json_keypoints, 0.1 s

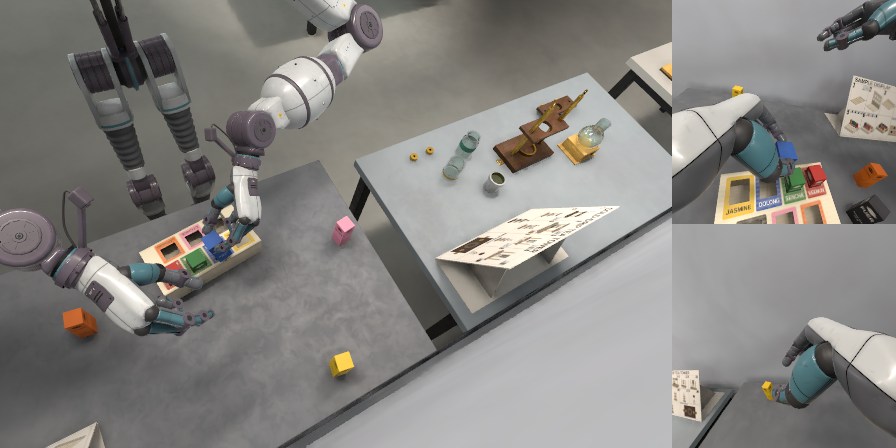R 734 -83 357, 17 76 -62, 98 -7 19, 24, tips 22 27 153, 22 88 155, 8 55 93. L 556 4 178, 12 -72 -69, -99 -15 -2, 17, tips 21 -32 153, 23 -84 155, 9 -56 79. Base. Camera 978 -81 1049, -34 35 -88, 49 86 15
{"right": {"points": [713.4, -174.4, 431.6, 712.4, -81.2, 352.9, 755.2, -84.1, 361.1], "thumb": [21.7, 27.3, 153.1], "index": [22.2, 88.0, 154.6], "middle": [8.3, 54.9, 93.0]}, "left": {"points": [541.2, 89.4, 260.6, 537.3, 0.7, 177.7, 573.8, 6.3, 178.3], "thumb": [21.3, -32.4, 152.6], "index": [22.7, -83.7, 154.6], "middle": [8.9, -55.6, 78.8]}, "base": [0.0, 0.0, 0.000]}

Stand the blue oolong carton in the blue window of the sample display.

{"right": {"points": [713.6, -174.1, 431.5, 712.7, -80.9, 352.8, 755.4, -83.8, 360.9], "thumb": [21.8, 26.8, 153.2], "index": [22.8, 87.3, 154.6], "middle": [8.2, 54.9, 93.0]}, "left": {"points": [522.9, 86.6, 251.9, 524.0, 0.1, 168.1, 545.2, 2.8, 168.3], "thumb": [22.2, -41.4, 150.8], "index": [23.6, -75.0, 152.8], "middle": [8.9, -55.6, 78.7]}}
